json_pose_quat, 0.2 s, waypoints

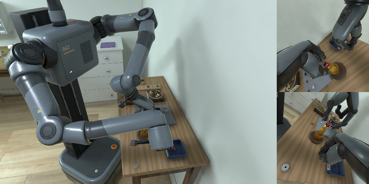R 573 -107 828, 0 0 -100, -36 93 0, 0, tips 17 43 122, 24 53 124, 6 49 124, -14 43 56. L 494 -19 885, 0 0 -100, -89 -46 0, 29, tips 17 -24 124, 26 -69 124, 6 -70 124, -13 -40 66. Base. Camera 709 -512 1441, -37 72 -59, 89 45 0
{"right": {"position": [0.573, -0.107, 0.828], "rotation": [0.000, -0.185, 0.983, -0.002], "gripper": 0.000, "thumb": [0.017, 0.043, 0.122], "index": [0.024, 0.053, 0.124], "middle": [0.006, 0.049, 0.124], "ring": [-0.014, 0.043, 0.056]}, "left": {"position": [0.494, -0.019, 0.885], "rotation": [0.001, -0.854, 0.520, 0.000], "gripper": 0.029, "thumb": [0.017, -0.024, 0.124], "index": [0.026, -0.069, 0.124], "middle": [0.006, -0.070, 0.124], "ring": [-0.013, -0.040, 0.066]}, "base": [0.000, 0.000, 0.000]}

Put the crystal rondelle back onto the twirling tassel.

{"right": {"position": [0.558, -0.139, 0.822], "rotation": [0.000, -0.126, 0.992, -0.002], "thumb": [0.019, 0.056, 0.117], "index": [0.023, 0.045, 0.121], "middle": [0.006, 0.043, 0.121], "ring": [-0.013, 0.043, 0.056]}, "left": {"position": [0.488, -0.020, 0.916], "rotation": [0.001, -0.853, 0.522, 0.000], "gripper": 0.030, "index": [0.026, -0.070, 0.124]}}
